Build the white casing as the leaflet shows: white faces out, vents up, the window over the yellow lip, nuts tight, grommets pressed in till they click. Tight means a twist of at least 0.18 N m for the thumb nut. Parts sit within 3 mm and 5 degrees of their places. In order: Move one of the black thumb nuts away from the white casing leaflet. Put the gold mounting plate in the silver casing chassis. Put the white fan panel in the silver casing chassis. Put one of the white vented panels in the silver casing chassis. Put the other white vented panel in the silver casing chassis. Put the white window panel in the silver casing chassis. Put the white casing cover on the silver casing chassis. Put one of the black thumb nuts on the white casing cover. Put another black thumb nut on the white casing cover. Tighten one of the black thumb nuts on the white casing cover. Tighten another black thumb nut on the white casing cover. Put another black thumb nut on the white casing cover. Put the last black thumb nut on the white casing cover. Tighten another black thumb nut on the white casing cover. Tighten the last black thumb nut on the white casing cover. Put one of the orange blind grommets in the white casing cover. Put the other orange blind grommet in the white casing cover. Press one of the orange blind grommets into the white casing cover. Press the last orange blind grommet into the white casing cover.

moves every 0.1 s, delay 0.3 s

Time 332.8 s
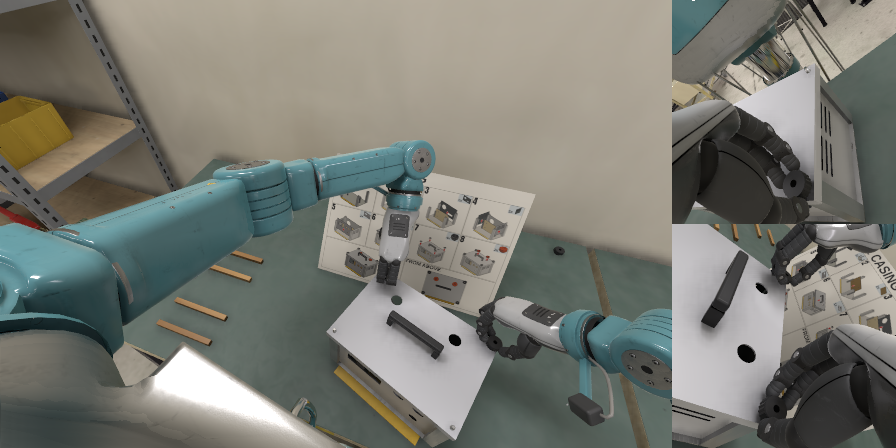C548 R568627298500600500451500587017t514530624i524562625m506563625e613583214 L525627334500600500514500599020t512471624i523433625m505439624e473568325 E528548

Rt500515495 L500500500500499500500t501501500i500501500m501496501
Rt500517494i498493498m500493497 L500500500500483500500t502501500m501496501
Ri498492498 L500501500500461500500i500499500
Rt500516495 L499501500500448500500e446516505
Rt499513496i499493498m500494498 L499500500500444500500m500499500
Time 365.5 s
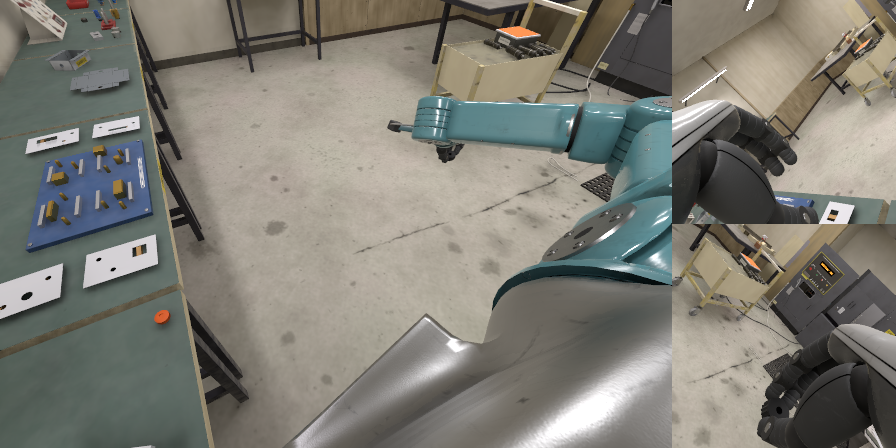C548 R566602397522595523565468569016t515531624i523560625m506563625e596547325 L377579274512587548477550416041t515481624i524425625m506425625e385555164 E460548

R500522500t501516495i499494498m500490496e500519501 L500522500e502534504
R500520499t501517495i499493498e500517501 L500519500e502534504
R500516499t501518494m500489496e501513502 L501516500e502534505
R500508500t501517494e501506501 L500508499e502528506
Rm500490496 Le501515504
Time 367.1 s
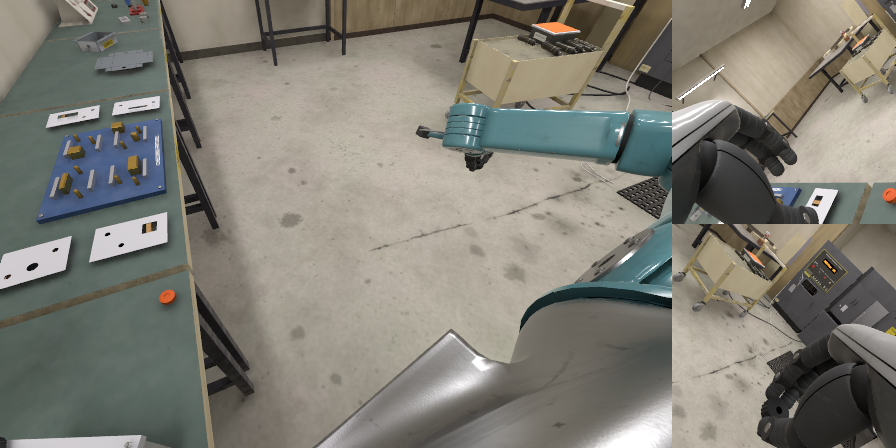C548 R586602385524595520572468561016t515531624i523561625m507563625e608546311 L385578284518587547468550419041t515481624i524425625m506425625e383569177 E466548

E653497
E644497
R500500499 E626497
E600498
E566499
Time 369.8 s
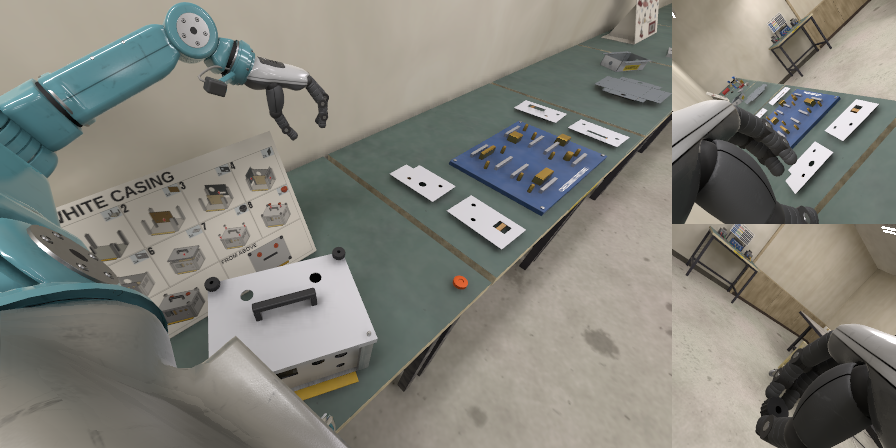C546 R662600230540591510591459510016t517531624i524561625m506563625e610551152 L484570381527596502412526459041t515481624i524425625m506425625e401547322 E539547

R489498533502481498500t499515495i498494498m500490496 L471491525496487507500
R489498533502480497500t499514495i499495498m500491496 L470492525496487507500
R489498534501480497500 L470491525497487507500
R489498534501481497500 L470491525497487508500
R489498534501481497500t500516495m499490496 L470492526497487508500
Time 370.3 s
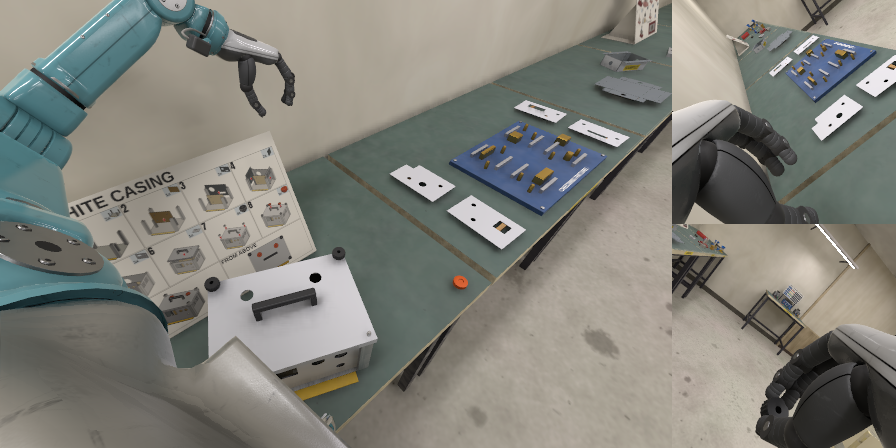C547 R656599249539589525580454540016t517531624i524561625m506563625e610558154 L468565394515599500423512438041t515481624i524425625m506425625e405547325 E539547

R489498533501481497500t501518494i499494498 L470493525496487507500
R489498533501481497500m499489495 L469496524496487507500
R490498531502482498500 L466508519497488507500
R491498528502484498500 L464522513498489507500
R494498518501489498500t500519494 L466537504499493505500
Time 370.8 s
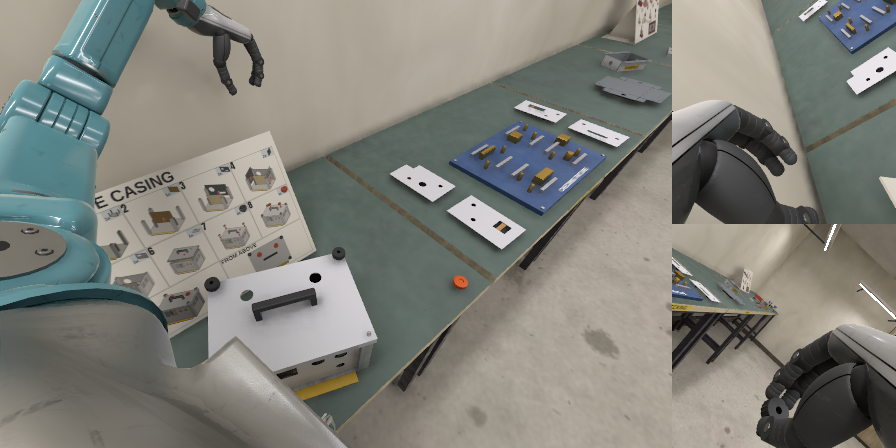C547 R650598267533586539558449564016t516531624i524561625m506563625e611564160 L451560407503600495439498421041t515481624i524425625m506425625e415546333 E539547

R497499509500494499500 L472546495500496503500
L477549489
L479549486e465490475
R500500500 L480550486e471479478
Rt500517494 L480550486
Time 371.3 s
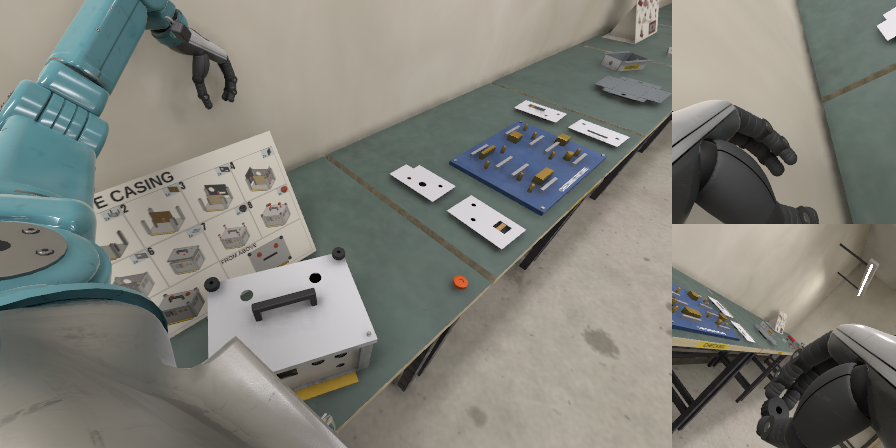C547 R646597279526585547540447575015t516531624i524561625m506563625e613566167 L434574412495599491453489412041t515481624i524425625m506425625e412547330 E539547

L481551486
L480551486
L479551487
L478551487
L480549487
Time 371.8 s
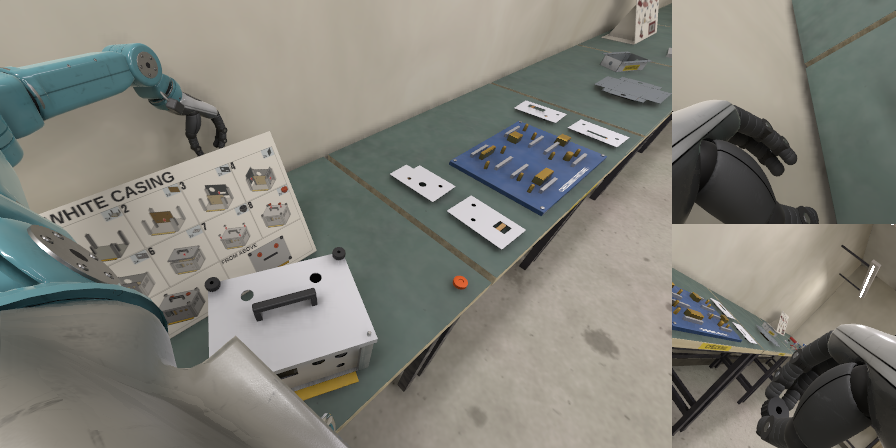C546 R646597280525585547539447575016t516531624i524561625m506563625e613566167 L424600405495599491453490412041t515481624i524425625m506425625e399538320 E539547

L482545487
L486535490
L490525493
L496512497
L499504499
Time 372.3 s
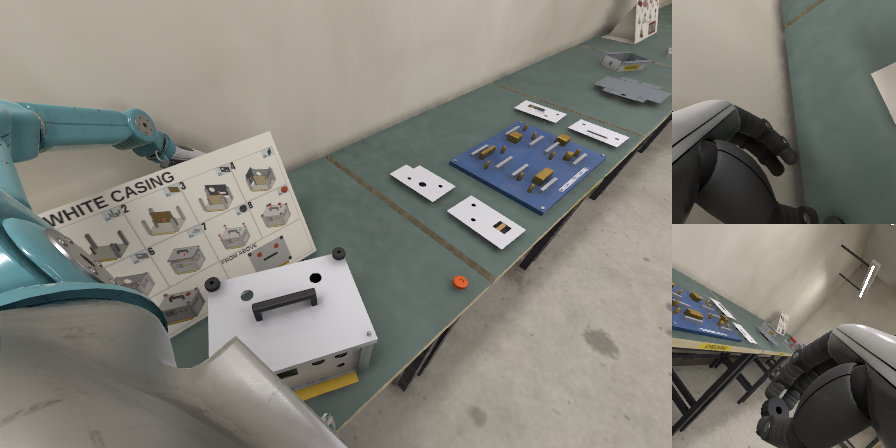C546 R646597280525585547539447575016t516531624i524561625m506563625e613566167 L413626398495599491453490412041t515481624i524425625m506425625e398542320 E539547

hold
L500500500
L499501500
L497508498
L495516496
L495520496
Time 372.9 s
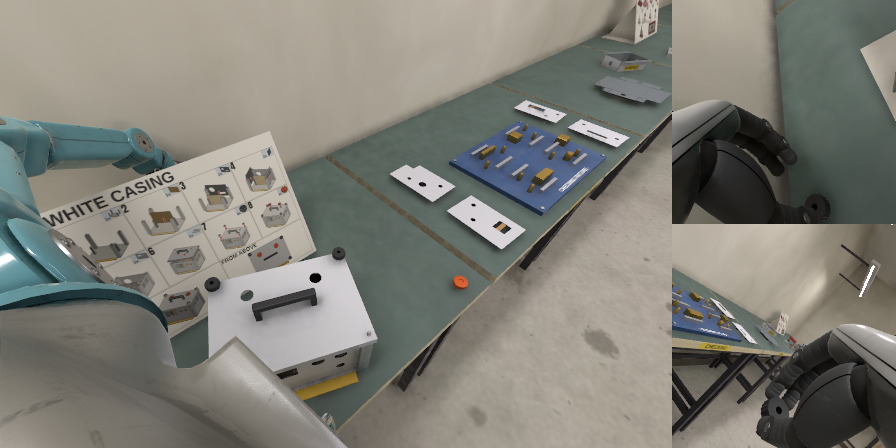C546 R646597280525585547539447575016t516531624i524561625m506563625e613566167 L410633396495599491453490412041t515481624i524425625m506425625e399545319 E539547

L496518498t500498500i500502500m500502500
Rt499517494 L498515499t500494500i500503500
L500511500t500498500i500502500
L500506500t500494499i500503499m500502499
L500502500t500501500i500499500m501500500
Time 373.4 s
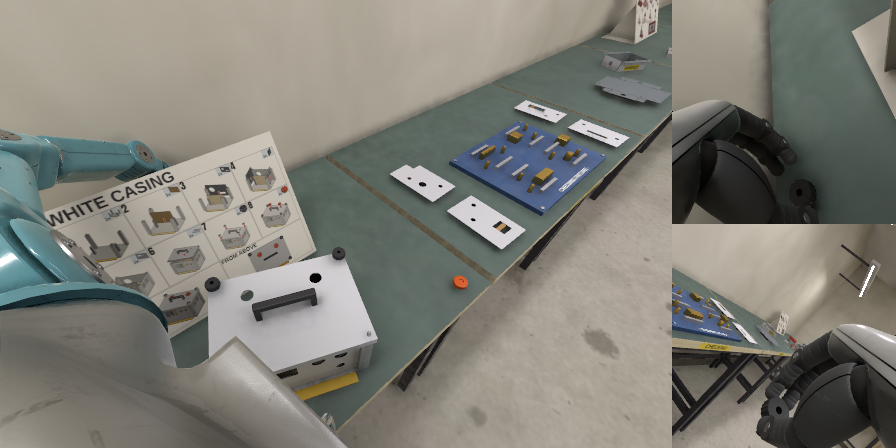C546 R646597280525585547539447575016t516531624i524561625m506563625e613566167 L408640395495599491453490412041t515481624i524425625m506425625e400551319 E539547

Li500499500
Lm500500501
Lt500498500i500501500m500502500
Lt500492500i500507500m500508500
Lt500495500i500505500m500505500
Lt501489498i500505500m500505499
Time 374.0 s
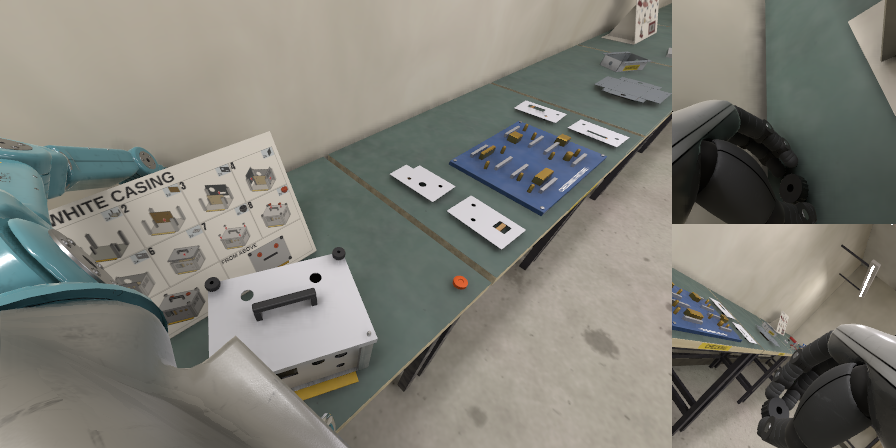C546 R646597280525585547539447575016t515531624i524561625m506563625e613566167 L408643395495599491453490412035t515478624i524428625m507427625e400554319 E539547

Lt502474491i499512497m499512496
Lt504462482i498519494m499519492
Lt504464481i497519493m499520491
Lt504464481i497520492m499522490
Lt504465482
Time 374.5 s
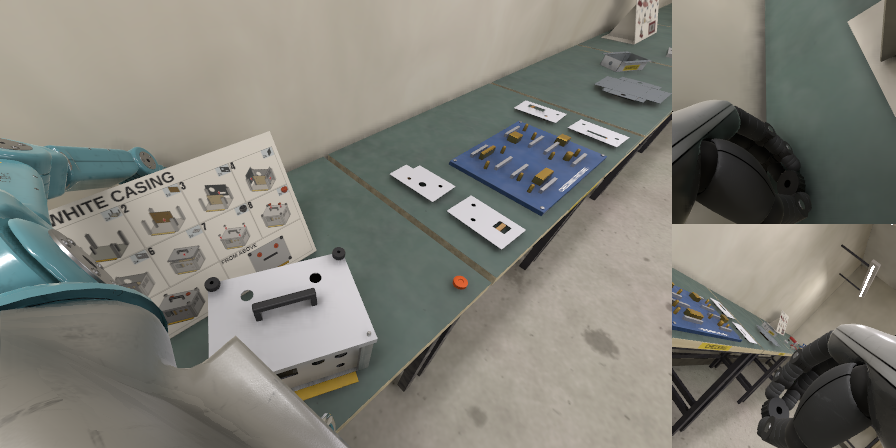C546 R646597280525585547539447575016t515531624i524561625m506563625e613566167 L408643395495599491453490412017t516467623i524435625m506434625e400554319 E539547

Lt503467483i497518493m498521490
Lt503470486i497514495m498518492
L500498500t502475489i497511496m499514494
L500487500t501479492i498509497m500513495
L499472500t501481493m499512495
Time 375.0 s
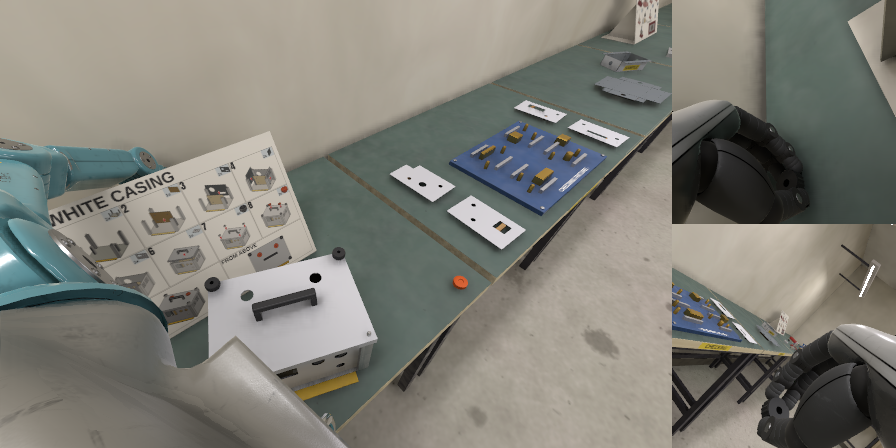C546 R646597280525585547539447575016t515531624i524561625m506563625e613566167 L408643395495599491453490412014t516466623i525438624m507435625e400554319 E539547

R498500500500498500500 L500458501500501500500t501482493i499508497
R496499500500496500500 L501450500t501483494i499508498m500511496
R493498502499492500500 L502447500499502500500t501482493
R489498503498488499500 L503447500499504500500t501479492i498510497m500513495
R487496504498485499500 L504446500500505499500e497467490
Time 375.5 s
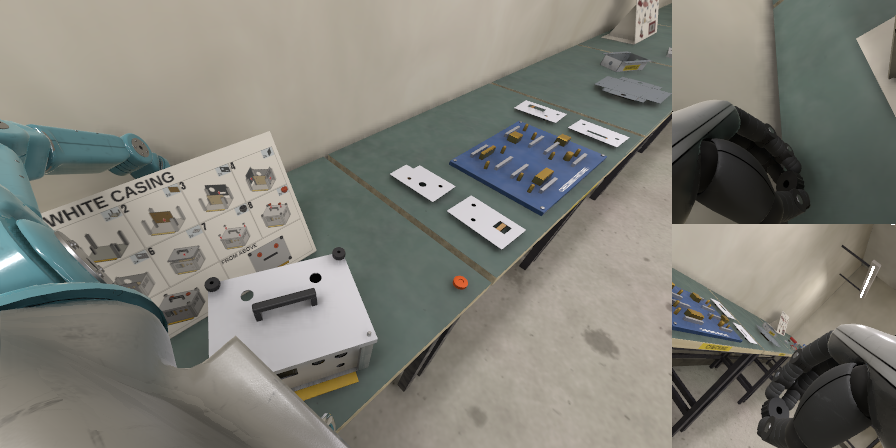C546 R645597280525585547539447575016t515531624i524561625m506563625e613566167 L408633395495599491453490412015t516466623i524437625m506435625e398544319 E539547

R485496504498484499500 L504446499500505499500e496472488
R485496504498484499500 L504446500500505500500e495479487
R485497504498484499500e508474506 L503447500499505500500
R487496503498485500500e506479505 L504451500499505500500
R489496503498487500500e504490507 L504456500500504500500
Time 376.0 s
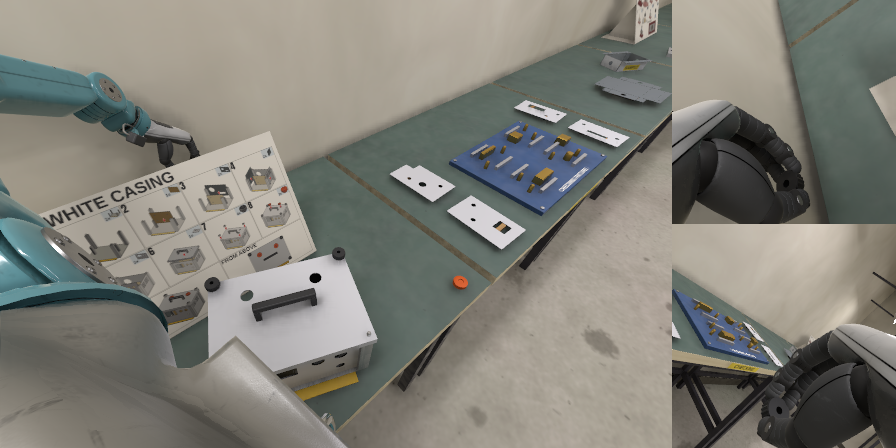C546 R639596282515586549520449583016t515531624i524561625m506563625e616558167 L410605395495600492447490416015t516466623i523437625m506435625e397523316 E539547

R487498504498486499500e502500507 L506458499500505499500
R485497505498483499500e501506507 L510457498500506498500
R483496505498481499500 L516459496500507497500e499494495
R484496505498481499500 L521465493501509496500e496499493
R484496505498481499500 L526474491501510495500e497499494
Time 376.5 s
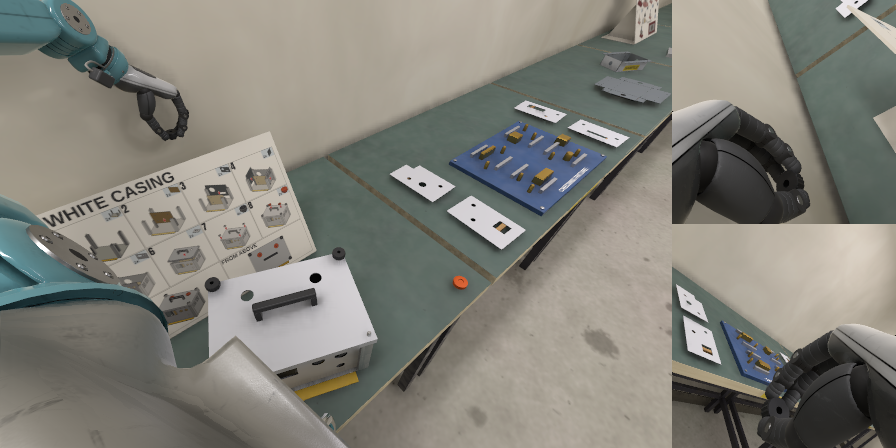C546 R632594283504587548497452587016t515531624i524561625m506563625e619551170 L412579394494599492440490421015t516466623i523437625m506435625e397514311 E539547

R485496505498481499500 L532482489502511494500
R487496505498481499500 L538491486502512492500
R488496505498482499500 L543500484502513491500
R489497504498483499500 L545508483502513490500e495509498
R489498504498483499500 L547513482503513490500t500480492
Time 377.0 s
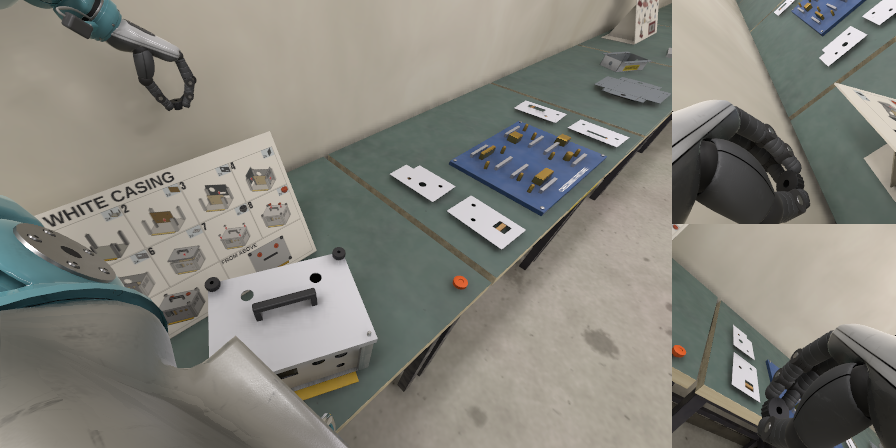C546 R623592286490589544466455583016t515531624i524561625m506563625e620555177 L425563391500600495427496432015t516466623i523437625m506435625e396511308 E539547

R490497504498484499500 L547515482503513490500
R490497504498484499500 L547515482502513490500
R491497504497484499500 L547516482502513490500
R491498504497485499500e500495525 L547517482502513490500
R490498504498485499500 L547516483503513490500
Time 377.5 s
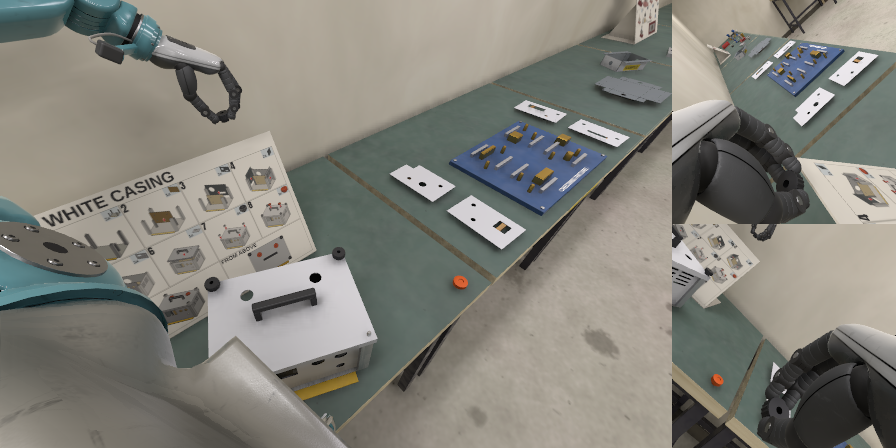C546 R616590288478591536441458569016t515531624i524561625m506563625e620557189 L449566382516599498414513451015t516466623i523437625m506435625e393517307 E539547

R490498504498484499500 L547516482503513490500
R490498504498484499500 L547516482503513490500
R490497504498485499500 L547517483502513490500
R490497504498485499500 L547516483502513490500
R490497504498484499500 L547516483503513490500
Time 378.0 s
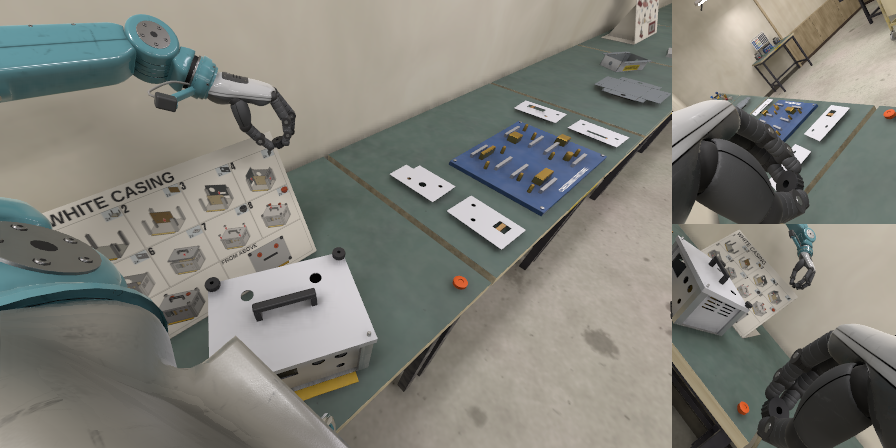C546 R611590289471592525423462551016t515531624i524561625m506563625e620556203 L475575372532595497408530474015t515466623i523437625m506435625e394528314 E539547

R490498504497484499500 L546516483503513490500
R490498504498485498500 L544515484502512490500
R491499503498488499500 L538513486502510492500
R494499502499491499500 L528509489502508494500
R496499501499494499500 L517505493501505496500t501480493m500514494
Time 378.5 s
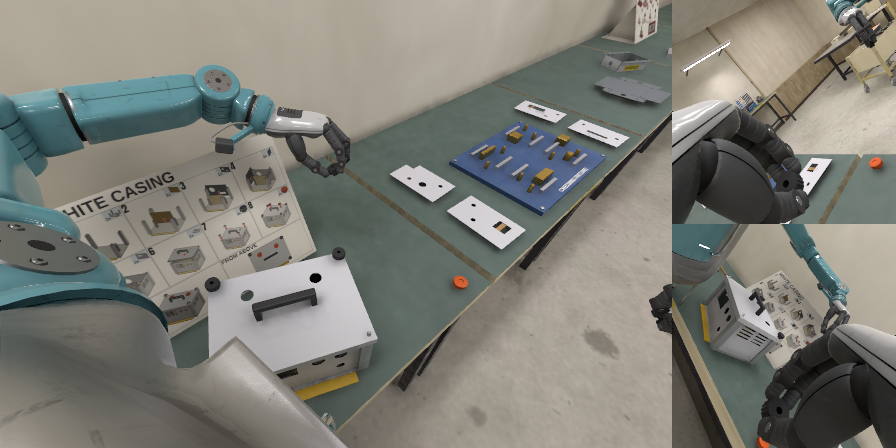C546 R606588291467594513411465528016t515531624i524561625m506563625e617554217 L500583363547588491412547497015t515466623i523437625m506435625e403545323 E539547

L508502497
hold
hold
Lt501481493i499508497m499512494
B500499504
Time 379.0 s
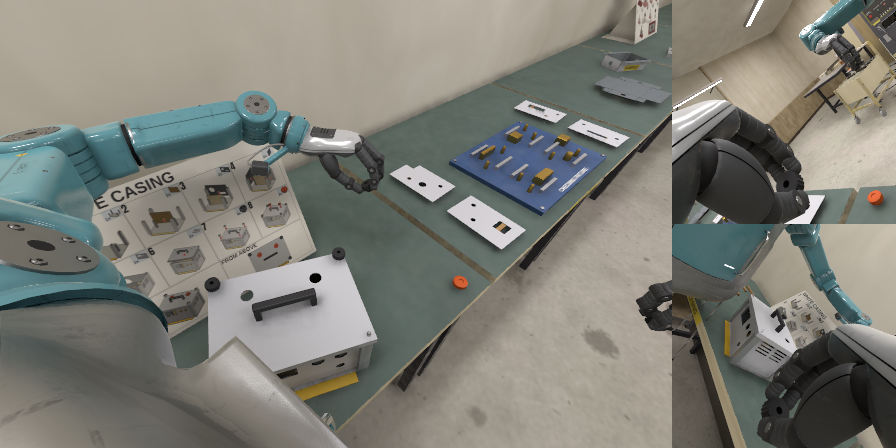C547 R603587291467594506407467515016t515531624i524561625m506563625e614553225 L514587357554583487417555509015t515467623i523438625m507435625e411556328 E539547

Rt500518493 Lt501482494i499507498m499512495 B499496511
Lt502480493 B499493520
Lt502479492i499508497 B499490529
Rt500519493i498493498m500488495 L500500500 B498488537
B498485545
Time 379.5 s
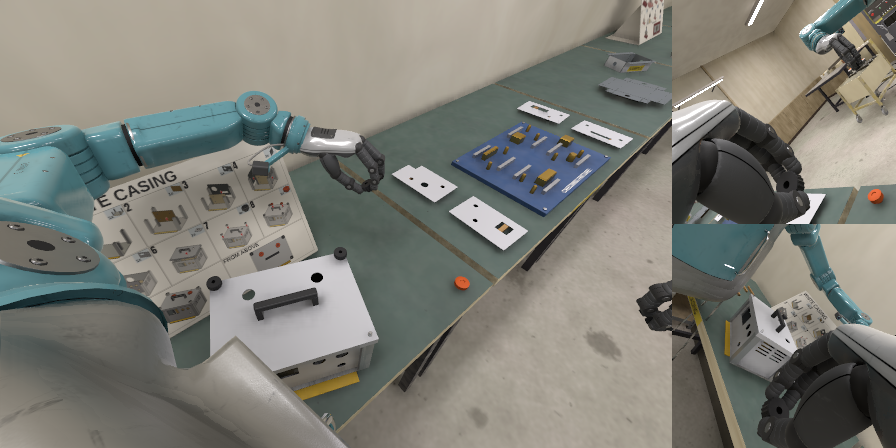C547 R603588291467594506407467515016t515531624i524561625m506563625e614553225 L514587357554583487417555509015t515467624i524438624m507435624e411556327 E539547

R500500500 B498482552
Lt502479492m499513494 B498480558
Lt502478492m499514494 B497478564
B497477569
Li498509497 B498475573
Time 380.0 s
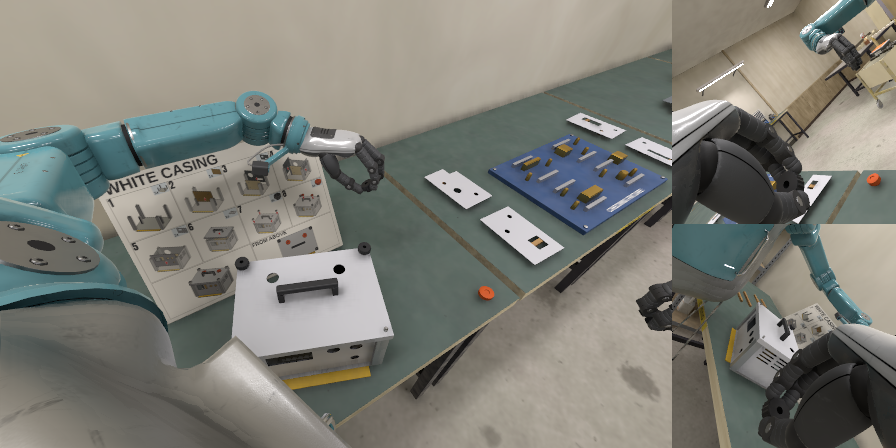C547 R603588291467594506407467515016t515531623i523561625m506563625e614553225 L514587358554583487417555509015t515467623i524438624m507435625e411556328 E539547

B498474577
B498473580
B497473581
B497473582
Rt501518494i499494498 B497473582
